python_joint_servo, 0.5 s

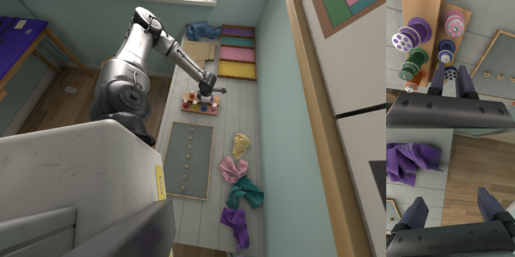R joints 15 69 -52 131 -129 79 -123, 293 -321 149, 0 0 -100, 0 -100 0, 94. L joints 41 82 -82 110 67 -55 20, 329 476 123, 0 0 -100, -26 -97 0, 24. Torso joints 552. Head 79 69. Camera 171 55 815, 7 35 -93, 98 -20 0
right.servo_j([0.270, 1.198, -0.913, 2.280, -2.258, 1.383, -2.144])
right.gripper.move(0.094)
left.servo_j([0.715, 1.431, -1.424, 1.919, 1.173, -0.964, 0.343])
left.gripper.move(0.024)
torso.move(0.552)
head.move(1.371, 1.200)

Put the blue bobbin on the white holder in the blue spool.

left.servo_j([0.714, 1.417, -1.421, 1.867, 1.193, -0.953, 0.301])
left.gripper.move(0.014)
